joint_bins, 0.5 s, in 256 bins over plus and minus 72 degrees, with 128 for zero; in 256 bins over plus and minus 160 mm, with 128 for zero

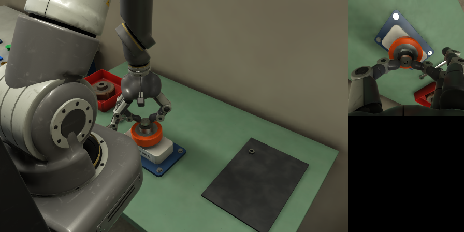R joints 5 36 22 131 -47 23 -73, 434 104 127, 0 0 -100, -50 86 0, 23, tips 0 -25 158, 30 95 176, 0 22 160, -30 95 176. Torso joints 936. Base. Camera -142 -325 727, 67 38 -63, 48 -88 -2

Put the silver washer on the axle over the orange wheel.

125 130 125 128 127 125 131 14 128 128 128 128 128 128 128 128 128 128 128 128 128 128 128 128
